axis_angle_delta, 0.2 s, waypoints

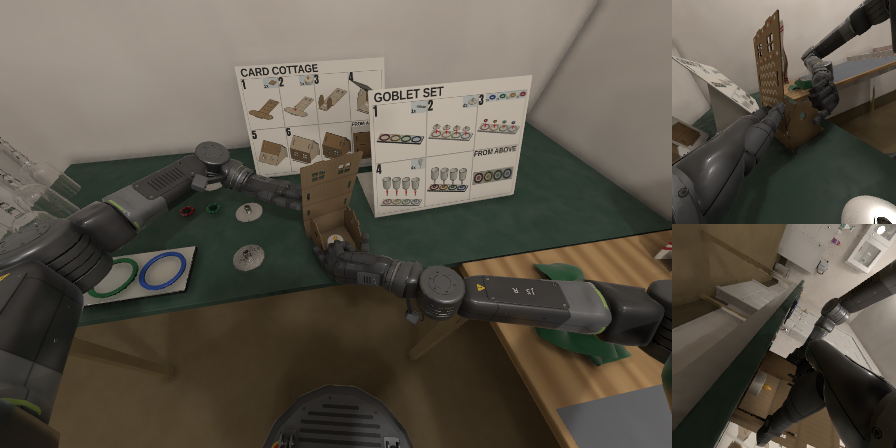R 460 20 46, 89 41 -21, -42 91 0, 73, tips 17 -19 120, 15 94 127, 6 43 73, -10 41 65, -21 40 59. L 524 140 39, -37 -39 -84, -13 92 -37, 30, tips 56 -103 75, 26 -143 97, 4 -153 102, -18 -144 98, -40 -122 87. Base. Head 3 40. Camera 163 5 473, 64 4 -77, 5 -100 -1

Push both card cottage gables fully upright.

right position: 0.1 0.0 0.0; rotation: 0.05 -0.25 -0.97 0.7; gripper: 6.8; thumb: 0.2 0.5 0.2; index: -0.1 -0.1 0.0; middle: 0.0 0.0 -0.1; ring: 0.0 0.0 -0.1; little: 0.1 0.0 -0.1
left position: 0.0 0.0 0.0; rotation: 0.17 -0.96 -0.24 0.6; gripper: 3.0; thumb: 0.0 -0.1 0.0; index: 0.0 0.1 0.1; middle: 0.1 0.0 0.0; ring: 0.0 0.0 0.0; little: 0.0 -0.1 -0.2
base: 0.0 0.0 0.0
head: -0.2 0.0
